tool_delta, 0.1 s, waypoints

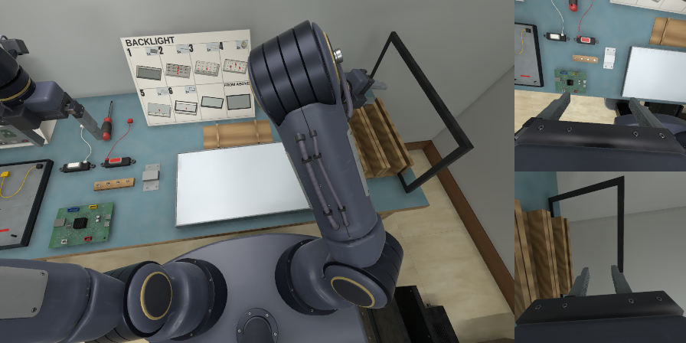R 333 483 506, 90 32 29, 30 -95 10, 40. L -396 402 296, 0 100 0, 99 0 15, 110. Base. Head -8 62. Camera 735, 0 88 47, 100 0 0

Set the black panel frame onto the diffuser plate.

R500501500500500500500 L500500500500500500500 B500500500 E504496
